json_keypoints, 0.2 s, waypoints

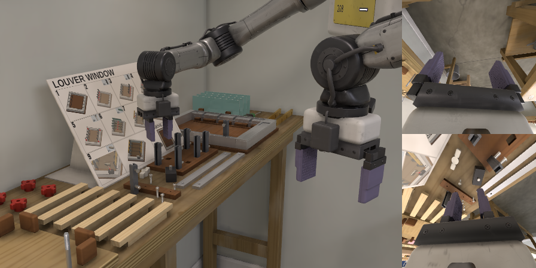R 519 -120 125, -1 0 -100, -94 -33 1, 34. L 268 403 198, 0 0 -100, -58 82 0, 94. Base. Camera 527 1003 453, -10 -95 -28, -99 10 0
{"right": {"points": [520.0, -119.1, 245.1, 544.6, -110.7, 124.9, 494.1, -128.5, 125.3]}, "left": {"points": [267.6, 402.9, 318.3, 234.6, 449.5, 198.4, 300.4, 356.4, 198.3]}, "base": [0.0, 0.0, 0.000]}

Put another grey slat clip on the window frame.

{"right": {"points": [550.0, -80.1, 244.1, 574.3, -67.4, 124.3, 526.7, -92.1, 124.0]}, "left": {"points": [267.5, 403.1, 318.4, 234.6, 449.6, 198.4, 300.4, 356.5, 198.4]}, "base": [0.1, 0.2, 0.000]}
